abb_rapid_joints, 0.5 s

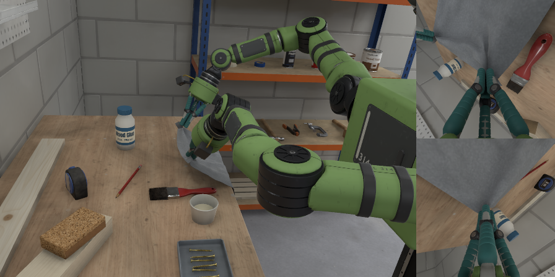R joints 11 111 -33 97 132 -42 172, 444 -502 97, 48 22 -85, 11 95 30, 4. L joints 86 -14 -90 77 -115 55 -43, 442 -301 95, 28 -59 -76, -54 56 -63, 4. Torso joints 713. Camera 558 530 538, -17 -89 -43, -99 15 7
T_ROB_R: MoveAbsJ [11.0,110.8,-32.7,96.6,132.1,-42.1,171.9], vmax, fine, tool0;
T_ROB_R: g_MoveTo 4.1;
T_ROB_L: MoveAbsJ [85.9,-14.1,-89.8,76.9,-114.7,54.8,-43.0], vmax, fine, tool0;
T_ROB_L: g_MoveTo 3.6;
Set_torso [713.1];

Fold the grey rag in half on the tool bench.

T_ROB_R: MoveAbsJ [-29.2,114.3,-4.8,89.1,137.1,-25.0,173.6], vmax, fine, tool0;
T_ROB_R: g_MoveTo 6.4;
T_ROB_L: MoveAbsJ [79.9,-15.8,-94.4,65.2,-126.3,44.9,-39.8], vmax, fine, tool0;
T_ROB_L: g_MoveTo 0.0;
